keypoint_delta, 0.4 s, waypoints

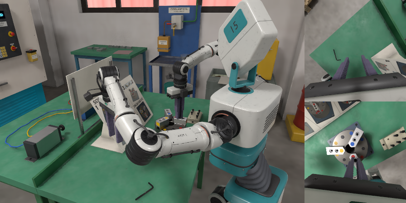R 129 562 1016, 0 100 0, 87 0 49, 11. L -158 498 742, 0 100 0, -63 0 78, 50. Base. Camera 697, -1 42 91, 100 2 0

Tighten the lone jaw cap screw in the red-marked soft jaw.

R499500500489501497512501501 L500500500500500501500500501 B500500500
